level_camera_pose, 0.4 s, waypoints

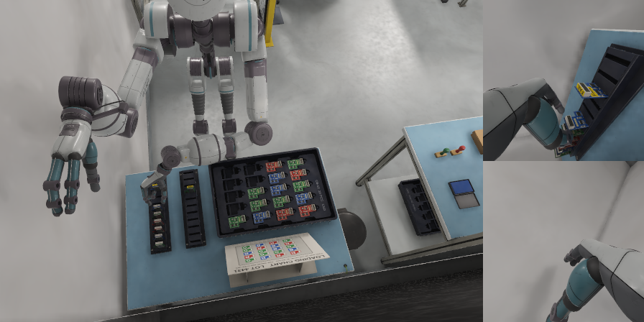R -346 679 209, 4 59 -81, 2 -81 -59, 119, tips 21 -14 152, 30 130 154, 6 130 154. L -388 1475 423, 13 69 -71, 99 -2 16, 26, tips 21 -26 153, 22 -90 155, 9 -54 93. Base. Camera 1582, 2 92 40, 100 -2 0
R413670302504559419502419441119t500500500i500500500m500500500 L403869356513569429599498516026t500500500i500500500m500500500 B500500500

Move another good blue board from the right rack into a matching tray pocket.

R414670302504560420502420441119 L403873354512569429599499515026
